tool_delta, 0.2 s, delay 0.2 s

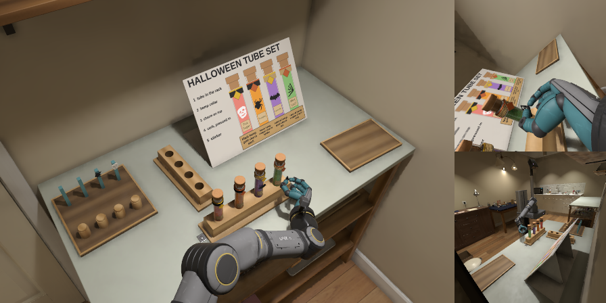R 170 851 669, -59 0 81, 76 33 56, 3, tips 15 26 90, 15 48 91, 5 37 58. Base. Camera 960, 0 74 67, 100 0 0

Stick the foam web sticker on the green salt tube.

R491506505500500500497t500502499i501497499m500500500 B500500500
